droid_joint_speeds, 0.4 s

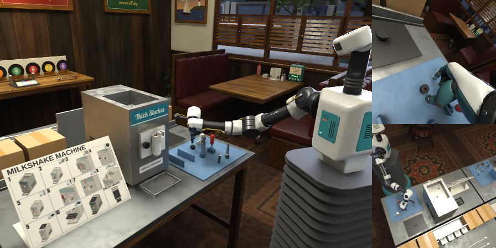R joints 29 44 60 1 -99 96, 377 -679 70, 0 0 -100, -50 -87 0, 29, tips 15 17 125, 15 78 126, 7 44 74, -10 40 66, -21 40 59. Torso joints 336. Base. Camera 901 741 759, -29 -88 -36, -95 30 3

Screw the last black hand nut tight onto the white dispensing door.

[0.00, -0.05, -0.12, -0.04, 0.12, 0.03, 0.70, 0.000, 0.000, 0.000, 0.000, 0.000, 0.000, 0.000, 0.000, 0.000, 0.000, 0.000, 0.000, 0.000, 0.000, 0.000, 0.000, 0.000, 0.000, 0.000]
